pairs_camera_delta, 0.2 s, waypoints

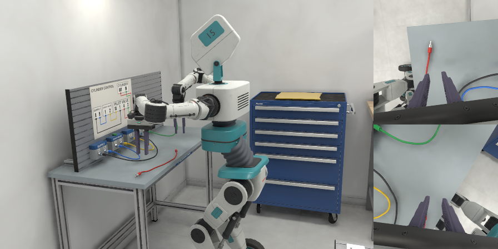R -41 39 2152, 4 92 40, 100 -5 2, 34. L -219 136 1792, 2 98 18, -95 -4 31, 33. Base. Camera 621, -4 -97 -22

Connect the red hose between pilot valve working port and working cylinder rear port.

R: position x=-11 y=+34 z=-37 rotation rx=-0.5 ry=-2.2 rz=-0.2 | L: position x=-6 y=+28 z=-34 rotation rx=-3.5 ry=+5.0 rz=+2.3 | base forward=+0 left=+0 turn_left=+0.0
